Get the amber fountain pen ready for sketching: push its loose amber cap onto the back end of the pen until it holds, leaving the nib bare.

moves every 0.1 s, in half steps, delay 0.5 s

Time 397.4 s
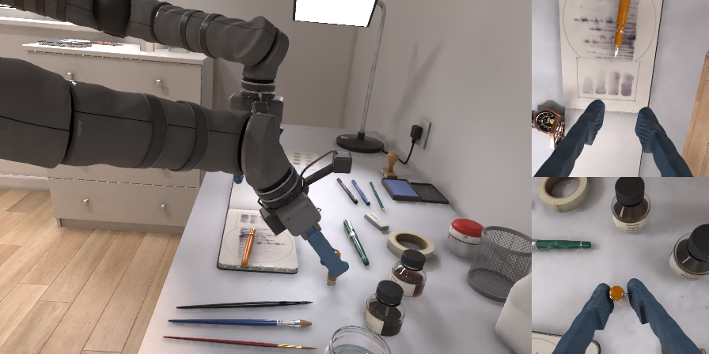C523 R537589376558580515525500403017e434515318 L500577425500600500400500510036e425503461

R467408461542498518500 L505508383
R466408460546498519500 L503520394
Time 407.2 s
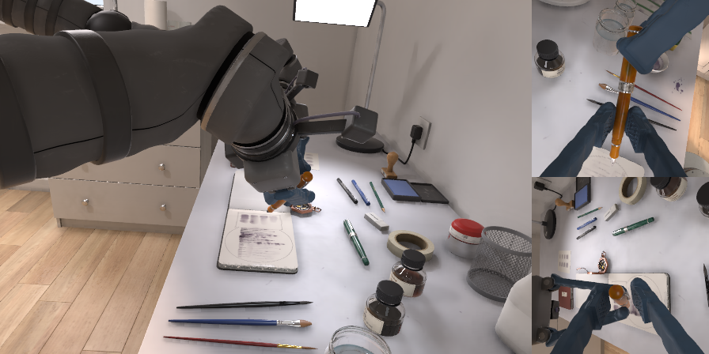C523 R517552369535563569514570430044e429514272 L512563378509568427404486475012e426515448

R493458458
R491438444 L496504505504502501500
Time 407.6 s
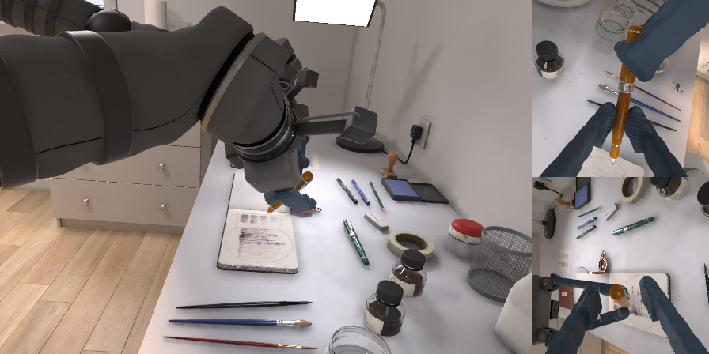C523 R517551368535563569514570430044e428514271 L512563378509568427404486475012e426515448

R488414436 L489534530529516495500
R489432450 L487540538537518496500
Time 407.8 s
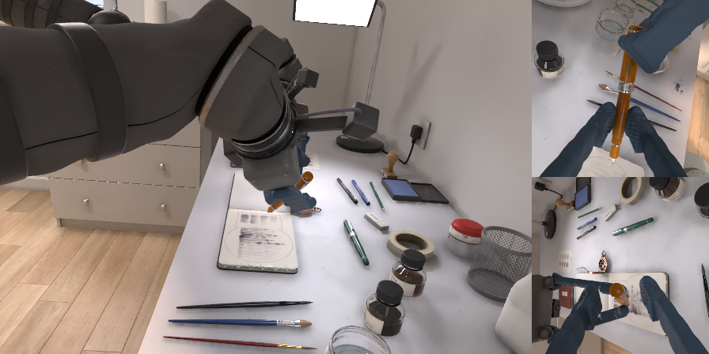C523 R517550366535563569514570430044e428513270 L512563378509568427404486475012e426515448

R493450464 L485542544542520496500
R497474482 L485544547545522495500
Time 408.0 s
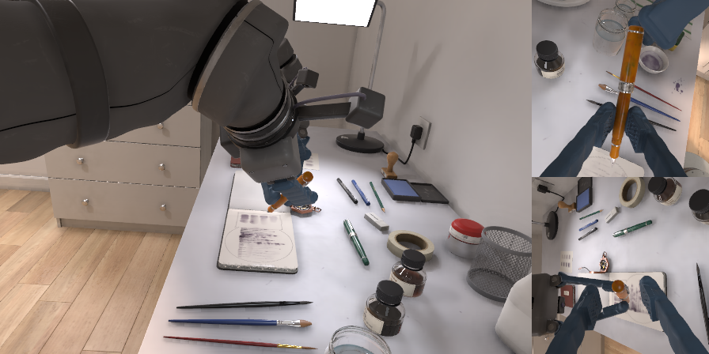C523 R516545362535563569514570430044e427511266 L512564378508568427404486476012e426515448

L485546547545524495500
R500498497 L485544547545522495500
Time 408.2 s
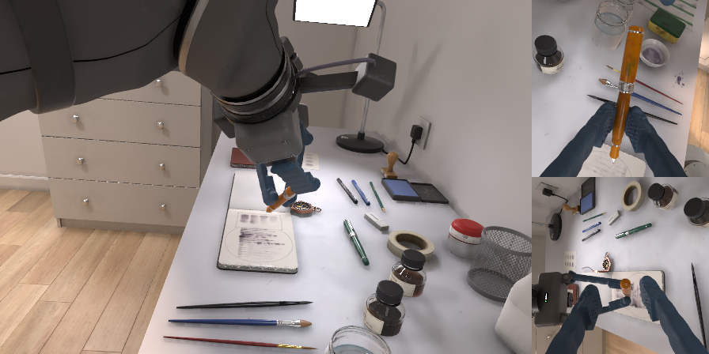C523 R515538356536563569514570430044e426508261 L511565379507572431403488478012e427514448

L485544547545522495500
L485546547545522495500
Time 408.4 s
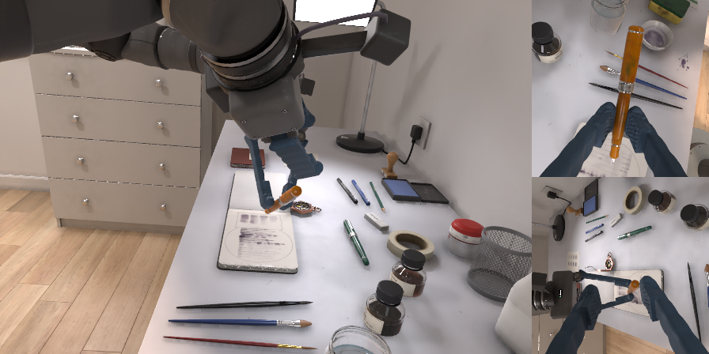C523 R514531351535563569514570430044e425504257 L510569382505578438402491482012e427513447

L485546544545522495500e505492484
L486546540539520496500
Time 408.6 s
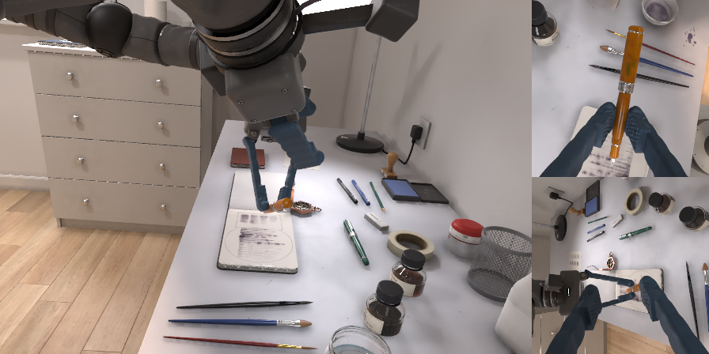C523 R514528349535563569514570430044e424503256 L509572386502585448401494487012e428511446

L488544534534516496500
L491548524523512498500
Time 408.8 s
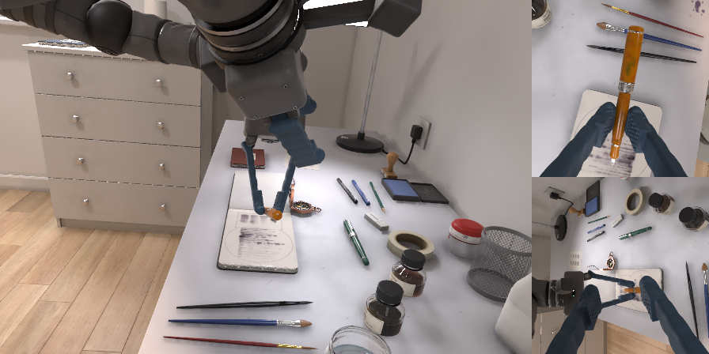C523 R514528349535563569514570430044e424503256 L507577391500593462400498495012e429510443

L494548513514506499500
L498544506
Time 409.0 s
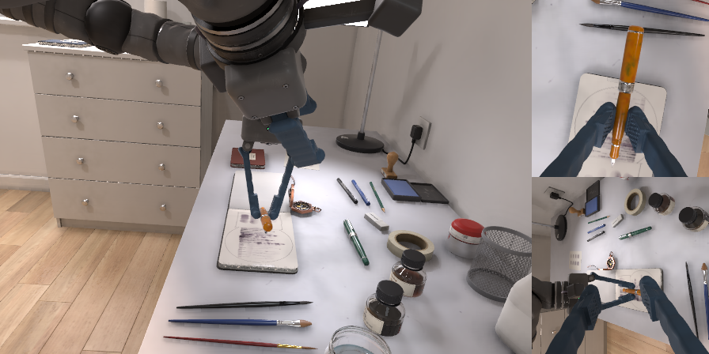C523 R514528349535563569514570430044e424503256 L506580394499596472400499500012e429509443

L499536502
L500526500
